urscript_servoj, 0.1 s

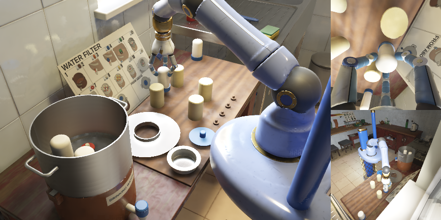R joints -2 60 -30 67 29 60 -35, 633 -141 122, 0 0 -100, 100 8 0, 44, tips 0 -29 146, 27 16 147, -26 15 146. Torso joints 585. Base. Camera -144 671 805, 54 -57 -62, -73 -68 -1
servoj([-0.0351, 1.0450, -0.5217, 1.1739, 0.5135, 1.0500, -0.6036])
rq_move(176)
set_thumb([0.000, -0.029, 0.146])
set_index([0.027, 0.016, 0.147])
set_middle([-0.026, 0.015, 0.146])
set_torso([0.585])
set_base([0.000, 0.000, 0.0000])

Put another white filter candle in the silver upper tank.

servoj([-0.0392, 0.9968, -0.5330, 1.1569, 0.4891, 1.1121, -0.5870])
rq_move(202)
set_thumb([0.000, -0.019, 0.143])
set_index([0.012, 0.007, 0.141])
set_middle([-0.012, 0.007, 0.141])
set_base([0.000, 0.000, -0.0001])
